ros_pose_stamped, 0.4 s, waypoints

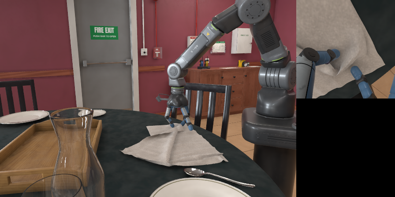R 424 110 24, -1 0 -100, -71 -71 0, 34, tips 0 -25 147, 114 0 129, 0 25 146, -115 0 129. Camera 172 1019 347, 39 -90 -21, -92 -40 -2
pose: {position: {x: 0.4237, y: 0.1100, z: 0.0244}, orientation: {x: 0.923, y: -0.384, z: -0.004, w: 0.000}}
gripper: {position: 0.0342}
thumb: {thumb_x: 0.0000, thumb_y: -0.0252, thumb_z: 0.1465}
index: {index_x: 0.1144, index_y: 0.0002, index_z: 0.1292}
middle: {middle_x: -0.0001, middle_y: 0.0249, middle_z: 0.1464}
ring: {ring_x: -0.1148, ring_y: -0.0001, ring_z: 0.1289}

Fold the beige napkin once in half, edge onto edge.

pose: {position: {x: 0.4239, y: 0.1096, z: 0.0203}, orientation: {x: 0.923, y: -0.385, z: -0.003, w: 0.000}}
gripper: {position: 0.0285}
thumb: {thumb_x: 0.0000, thumb_y: -0.0213, thumb_z: 0.1465}
index: {index_x: 0.1153, index_y: 0.0000, index_z: 0.1284}
middle: {middle_x: -0.0001, middle_y: 0.0214, middle_z: 0.1464}
ring: {ring_x: -0.1152, ring_y: -0.0001, ring_z: 0.1284}
